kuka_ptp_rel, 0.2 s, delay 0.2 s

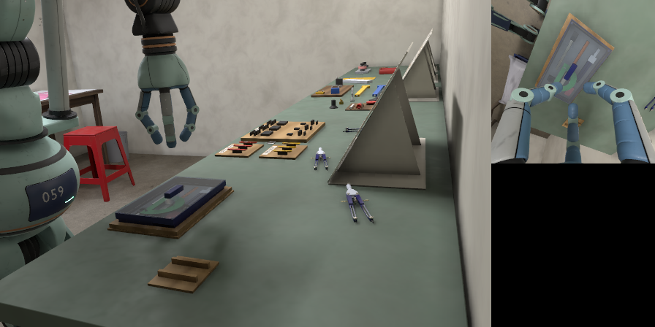R joints 5 14 115 2 42 -8, 408 -38 145, 0 0 -100, 100 3 0, 37, tips 0 -27 147, 23 13 147, -23 13 147. Torso joints 255. Base. Camera 846 -714 316, -38 88 -28, 92 38 -7

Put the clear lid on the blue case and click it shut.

PTP_REL {A1 0.00, A2 -0.11, A3 0.14, A4 0.00, A5 -0.05, A6 -0.01}
GRIP(37.4)
